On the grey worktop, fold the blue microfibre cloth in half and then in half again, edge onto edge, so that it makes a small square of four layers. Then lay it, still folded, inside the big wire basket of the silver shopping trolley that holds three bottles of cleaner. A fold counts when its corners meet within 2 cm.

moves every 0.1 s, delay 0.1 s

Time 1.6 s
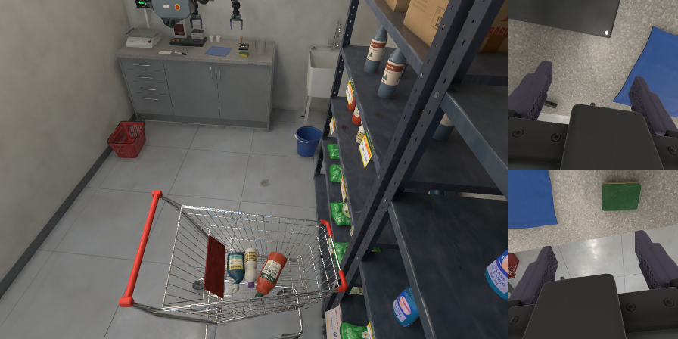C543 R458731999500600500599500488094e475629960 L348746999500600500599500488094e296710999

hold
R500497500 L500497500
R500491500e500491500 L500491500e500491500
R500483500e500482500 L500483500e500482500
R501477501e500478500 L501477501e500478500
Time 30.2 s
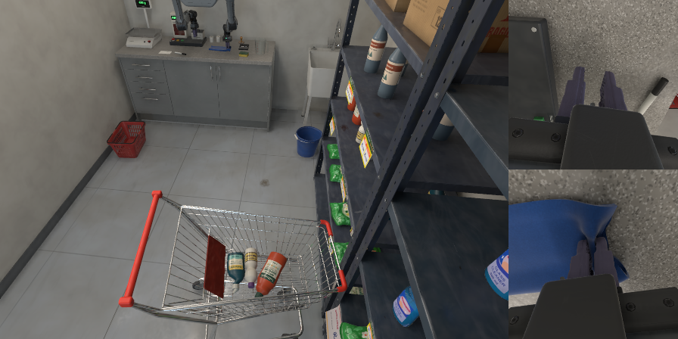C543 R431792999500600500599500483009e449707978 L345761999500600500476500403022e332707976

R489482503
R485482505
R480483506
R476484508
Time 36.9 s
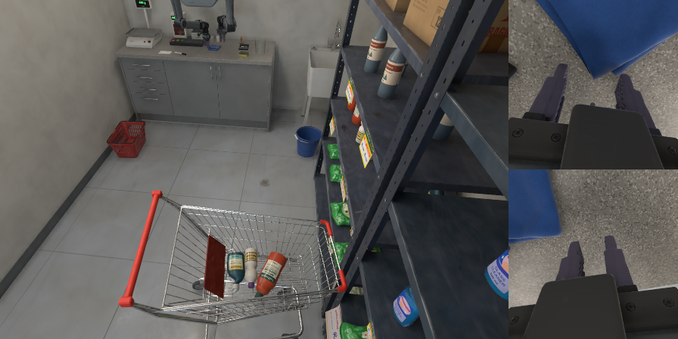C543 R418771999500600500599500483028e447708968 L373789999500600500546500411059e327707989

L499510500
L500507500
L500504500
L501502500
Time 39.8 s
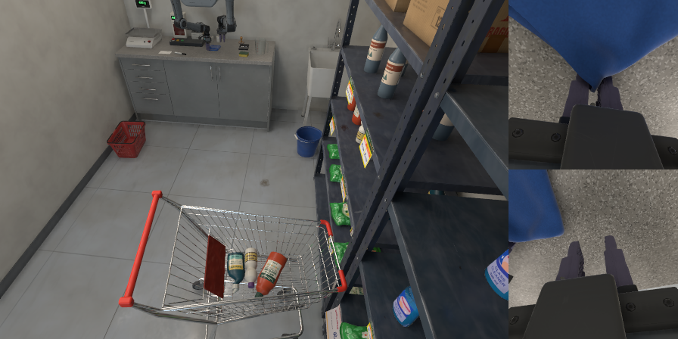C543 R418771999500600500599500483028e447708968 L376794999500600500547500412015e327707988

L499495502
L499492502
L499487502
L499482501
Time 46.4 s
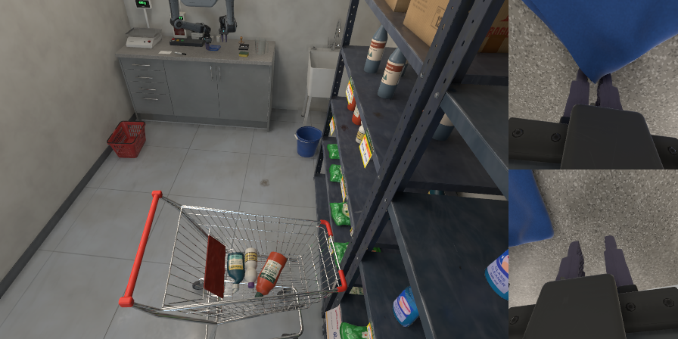C543 R423771999500600501599500483028e448708965 L374792999492599513553516416014e317706991

L501481498
L501477498
R498500500 L500476499499501500500
R489500502 L491478501498508500500
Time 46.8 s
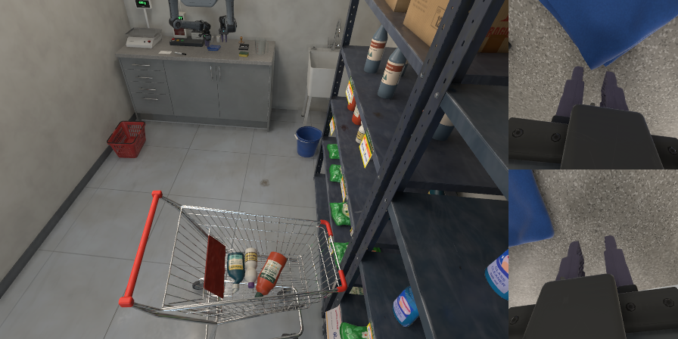C543 R423771999500600501599500483028e448708965 L375783999492599513552516416024e315706989

R479500504 L480481504497517499500
R470499506 L469481507495523499500
R466499506 L465478508494526499500
R465499506 L464477508495527499500
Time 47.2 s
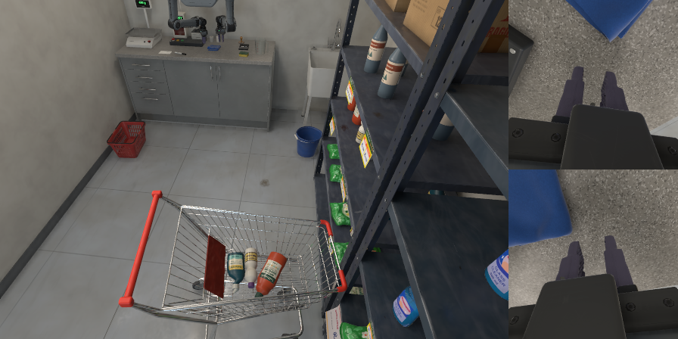C543 R413771999500600501599500483028e447707969 L365774999496600509528510404024e314707982

R465500506 L464477507495527500500
R469500505499500501500 L468480506495524500500
R474499505 L473483506496520500500
R481499503500500500500 L480487504497516500500
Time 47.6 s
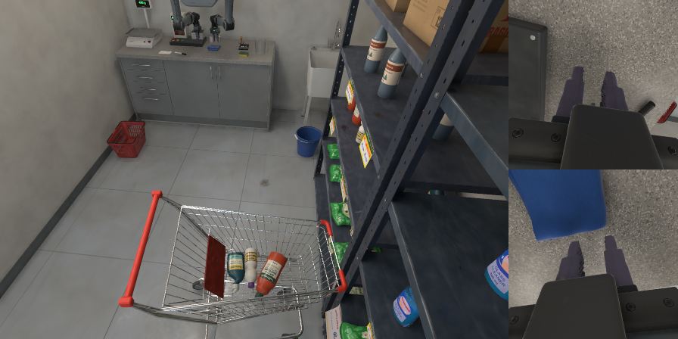C543 R399771999500600500598500483028e442707976 L350764999500600503490503401024e325708975

R486499502 L486491503497511500500
R494500501 L493496502
R498500501 L498499501500501501500
hold
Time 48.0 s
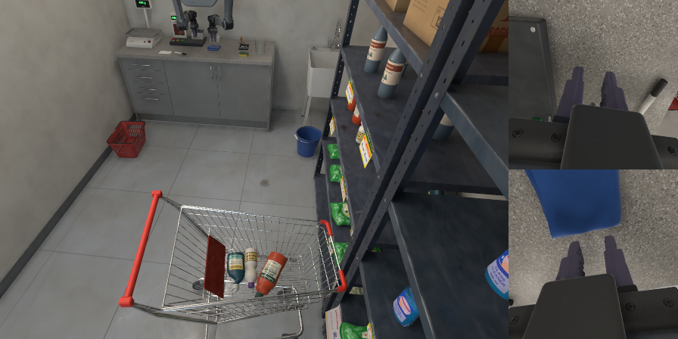C543 R394770999500600500599500483028e440706980 L345761999500600499476499403024e334707976

L500500500500500500500
hold
hold
R499506509500500500532
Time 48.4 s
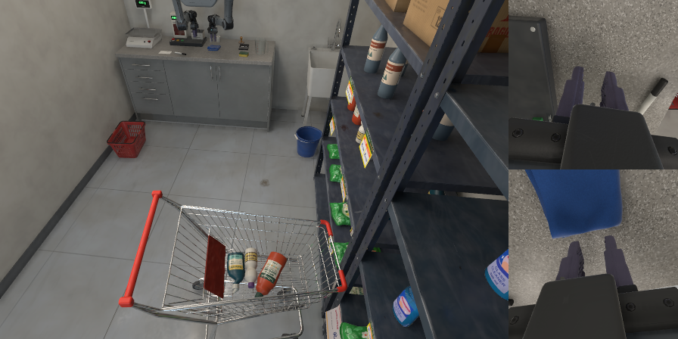C543 R394770999500600500599500483028e440706980 L345761999500600500476500403024e333707976

R498512520500499500500e497494525
R496517530500498500500
R496521533
R497523524500499500500
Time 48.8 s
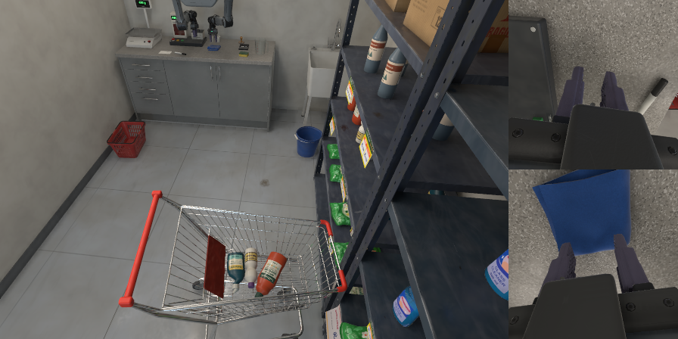C543 R392777999500600500599500484055e439703989 L345761999500600500476500403024e333707976

R498522513
R500519504
R500514500
R500507500
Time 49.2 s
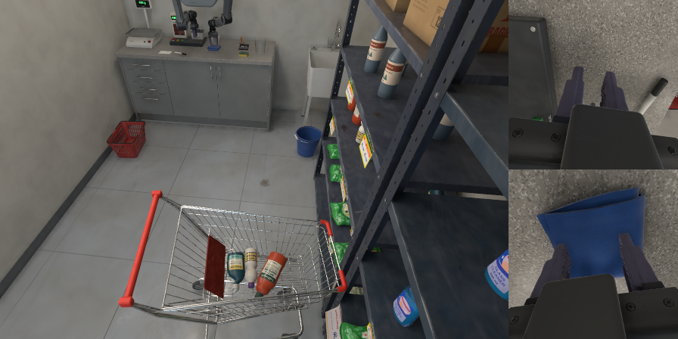C543 R392786999500600500599500485060e436699999 L345761999500600500476500403024e333707976

hold
hold
hold
R500502499
R500510499
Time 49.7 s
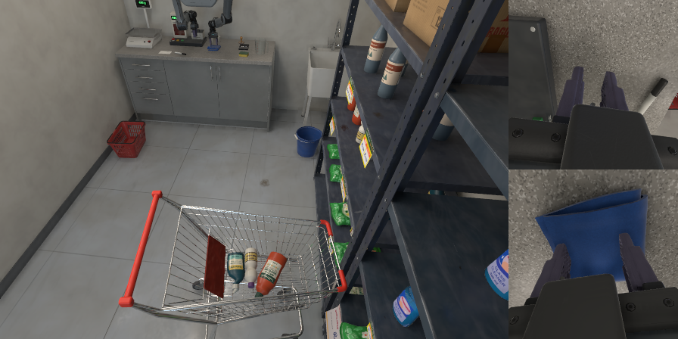C543 R392787999500600500599500485060e436699999 L345761999500600500476500403024e333707976

R500517500500499500500
R500515500
R500509500
hold
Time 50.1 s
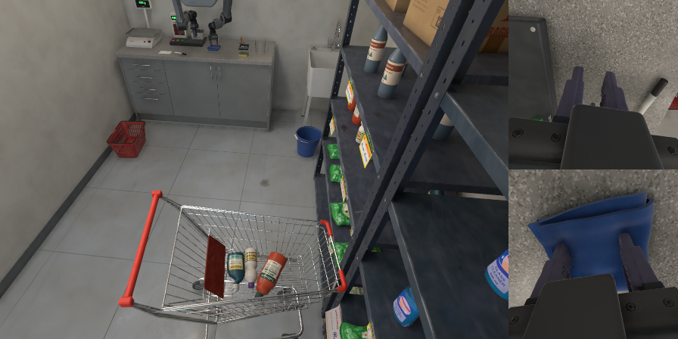C543 R392792999500600500599500486059e435697999 L345761999500600500476500403024e333707976

R500502499
R500501499
hold
hold
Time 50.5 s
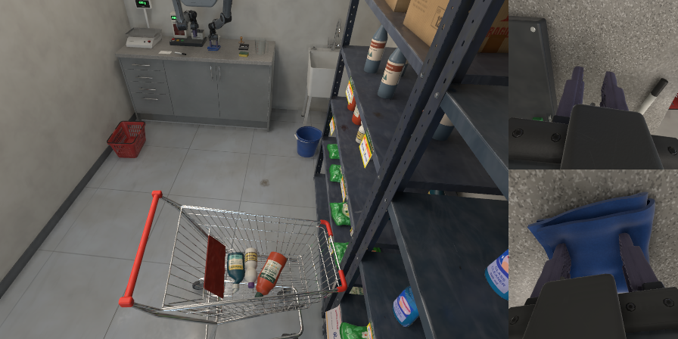C543 R392792999500600500599500486059e434697999 L345761999500600500476500403024e333707976

R501503499500500500490
R501502499500500500490
R500502499500500500490
R501503499500500500490
R501503499500500500490
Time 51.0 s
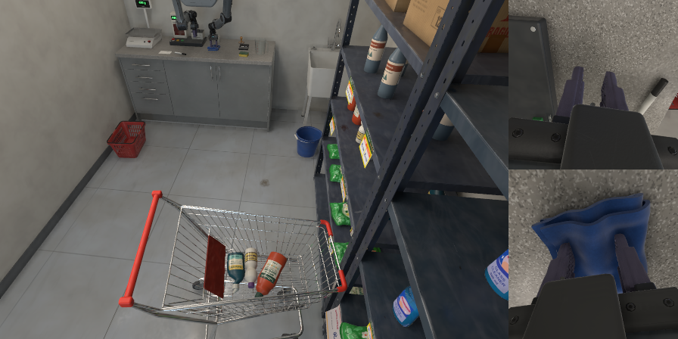C543 R391792999500600500599500486045e434697999 L345761999500600500476500403024e333707976

R501503498500501500490
R501502498499500500490
R501503498499500500490
R501503499500500500490
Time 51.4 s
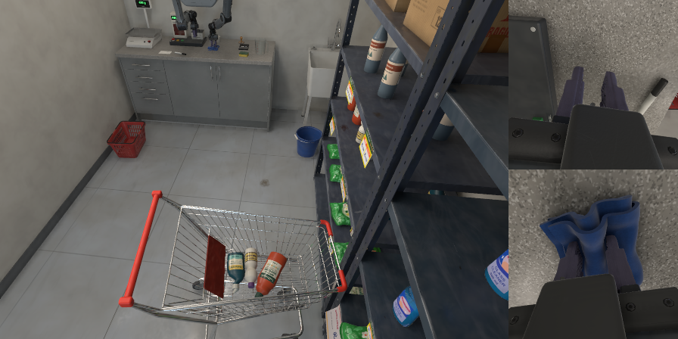C543 R391792999500600500599500486026e434697999 L345761999500600500476500403024e333707976

R501503498500500500490
R502503498500500500490
R502503498500500500490
R501503498499500499491
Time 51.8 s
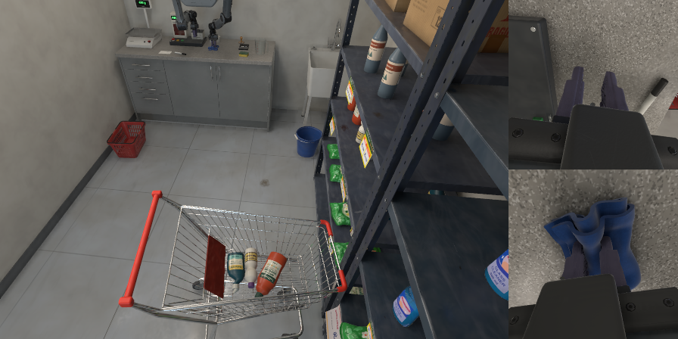C543 R391792999499600501599501486018e435698999 L345761999500600500476500403024e333707976

R501503498499500499491
R501503498500500500491
hold
hold
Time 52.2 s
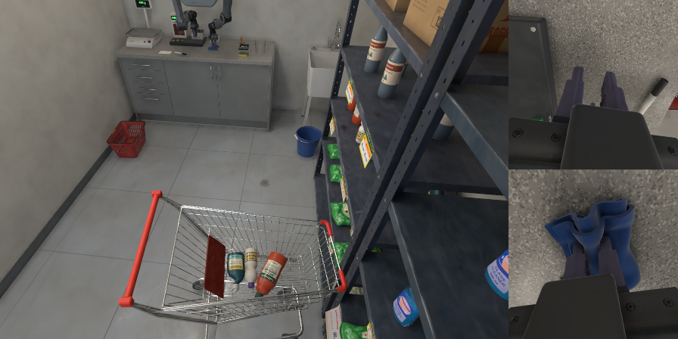C543 R391792999500600500599500486017e434697999 L345761999500600500476500403024e333707976

hold
R501494499
R501487498
R502479498
R503471498
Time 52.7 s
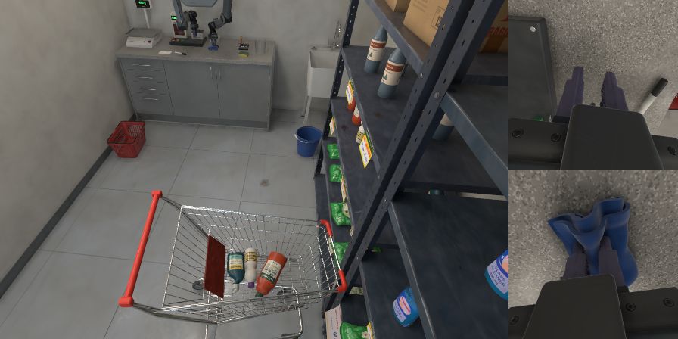C543 R391789999500600500599500486017e435698999 L345761999500600500476500403024e333707976

R510465494
R519464489
R527467484
R531471482499499499500
